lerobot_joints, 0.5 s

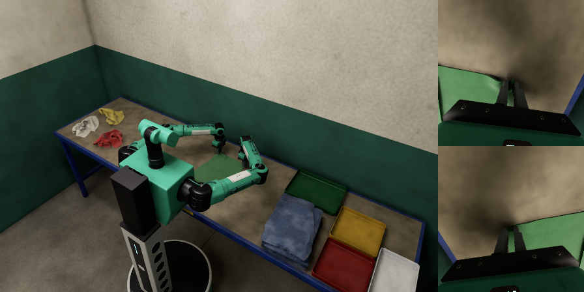R joints 78 20 -88 63 81 -83 -43, 728 -130 23, 0 -1 -100, -100 4 0, 13. L joints 76 15 -85 58 77 -85 -49, 738 97 24, 0 1 -100, 100 -4 0, 13. Torso joints 605. Base. Camera -679 -878 1470, 64 44 -63, 57 -82 0
{"right_j1.pos": 78.0, "right_j2.pos": 20.0, "right_j3.pos": -88.5, "right_j4.pos": 63.5, "right_j5.pos": 80.5, "right_j6.pos": -82.8, "right_j7.pos": -43.5, "right_grip.pos": 12, "left_j1.pos": 76.4, "left_j2.pos": 14.9, "left_j3.pos": -84.5, "left_j4.pos": 58.2, "left_j5.pos": 77.4, "left_j6.pos": -84.7, "left_j7.pos": -49.0, "left_grip.pos": 11, "t1.pos": 604.5, "forward.pos": 0.0, "left.pos": 0.0, "turn_left.pos": 0.0}

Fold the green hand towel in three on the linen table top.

{"right_j1.pos": 78.4, "right_j2.pos": 20.3, "right_j3.pos": -87.9, "right_j4.pos": 64.2, "right_j5.pos": 82.3, "right_j6.pos": -85.4, "right_j7.pos": -43.4, "right_grip.pos": 27, "left_j1.pos": 76.8, "left_j2.pos": 15.0, "left_j3.pos": -84.0, "left_j4.pos": 58.5, "left_j5.pos": 79.0, "left_j6.pos": -87.4, "left_j7.pos": -49.2, "left_grip.pos": 27, "t1.pos": 604.6, "forward.pos": -0.1, "left.pos": 0.0, "turn_left.pos": 0.0}
